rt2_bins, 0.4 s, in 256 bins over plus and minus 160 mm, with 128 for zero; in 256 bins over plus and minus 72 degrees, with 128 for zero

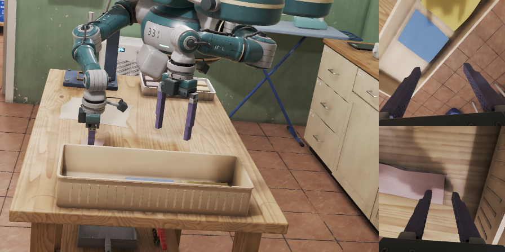R 349 -36 40, -9 -9 -99, 70 70 -13, 37. L 393 282 227, 0 0 -100, 0 100 0, 80. Camera 1497 1075 752, -78 -52 -35, -60 79 14

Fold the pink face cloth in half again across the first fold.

0 121 129 117 128 128 125 137 128 128 128 128 128 128 0
